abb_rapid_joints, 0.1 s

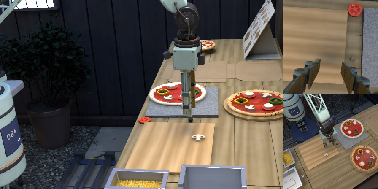R joints -10 45 102 2 33 14, 799 143 109, -1 1 -100, 9 100 1, 60. Torso joints 164. Camera 973 -1309 780, -22 90 -39, 98 20 -8
MoveAbsJ [-10.1,45.2,101.9,1.6,33.4,13.7], vmax, fine, tool0;
g_MoveTo 60.2;
Set_torso [164.5];

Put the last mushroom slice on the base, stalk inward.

MoveAbsJ [-7.1,46.7,100.8,0.2,32.3,8.0], vmax, fine, tool0;
